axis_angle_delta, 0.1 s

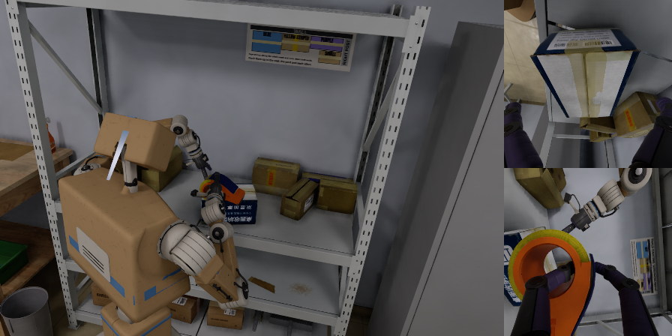R 422 54 297, 70 71 4, 9 -14 99, 20, tips 0 -23 146, 0 13 146. L 549 210 183, 35 -31 -88, 66 75 0, 126, tips 0 101 126, 0 -102 129. Base. Camera -479 -880 976, 69 58 -43, 66 -74 7

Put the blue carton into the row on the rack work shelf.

right position: 0.0 0.0 0.1; rotation: 0.21 -0.98 -0.06 0.1; gripper: 0.5; thumb: 0.0 3.0 -1.4; index: 0.0 -3.5 -2.0
left position: 0.0 0.0 0.0; rotation: 0.45 -0.89 0.00 0.1; thumb: 0.0 0.1 0.0; index: 0.0 -0.1 -0.1
base: 0.0 0.0 0.0
